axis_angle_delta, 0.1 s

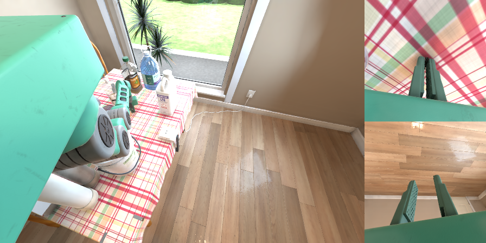R 427 -259 298, 26 -1 -97, 0 100 -1, 33. L -123 812 -5, 0 0 -100, 97 23 0, 6. Base. Head 86 52. Camera 205 75 773, 5 62 -78, 100 -7 0

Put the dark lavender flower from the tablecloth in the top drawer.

right position: 0.0 0.0 0.0
left position: 0.0 -0.1 2.7; rotation: 0.38 -0.90 0.23 0.1; gripper: 0.7
base: 0.0 0.0 0.0
head: -0.1 0.0
